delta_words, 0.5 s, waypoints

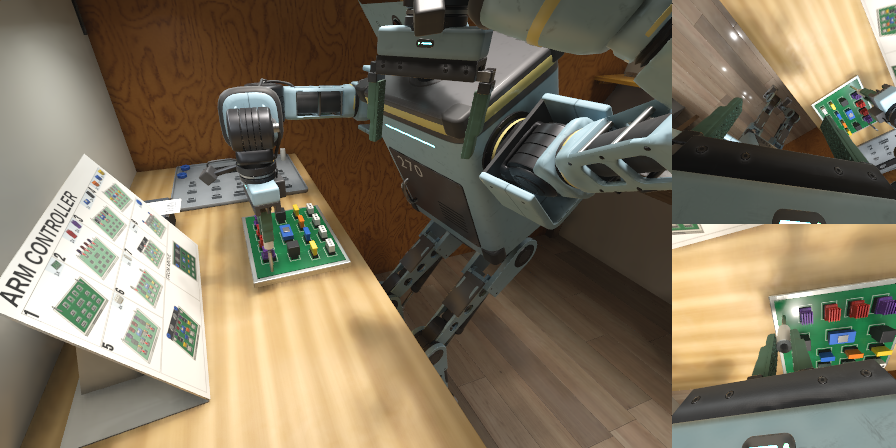R -141 371 546, 1 100 0, -41 0 91, 19. L 105 133 405, 0 100 0, -85 0 53, 110. Base. Camera 1293, 0 54 84, 100 0 0

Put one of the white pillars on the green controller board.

R down 13 tipaway 0 close 9 L right 0
